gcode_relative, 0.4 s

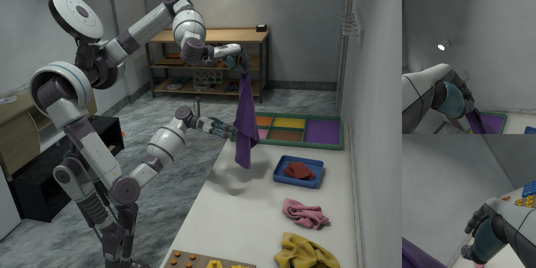R 720 -36 305, 95 10 -29, 16 -97 20, 29, tips 21 33 153, 30 83 155, 6 83 155. L 762 63 550, 47 34 -82, -66 -48 -58, 0, tips 24 -57 151, 30 -67 153, 6 -64 155. Base. Camera 917 -1452 1024, -21 87 -45, 98 20 -7

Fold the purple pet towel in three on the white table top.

T1 G91 G1 X0.0 Y0.0 Z0.0 A0.0 B0.0 C0.0 S29.3
